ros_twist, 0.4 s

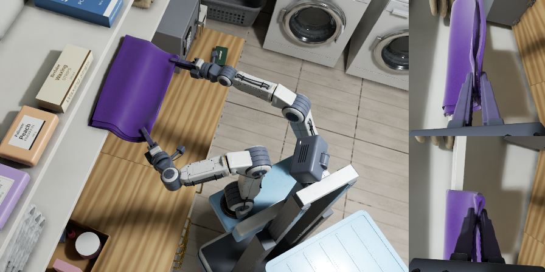R 845 200 1368, 80 54 -26, -18 -20 -96, 9. L 599 446 1368, 97 -3 -24, -24 -25 -94, 10. Camera -146 737 2822, 38 -29 -88, -48 -87 8

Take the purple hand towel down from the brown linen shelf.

right_twist: {linear: {x: -0.002, y: -0.132, z: -0.148}, angular: {x: -0.55, y: 0.53, z: -0.04}}
right_gripper: {position: 0.000}
left_twist: {linear: {x: -0.009, y: -0.134, z: -0.134}, angular: {x: -0.74, y: 0.73, z: 0.00}}
left_gripper: {position: 0.005}
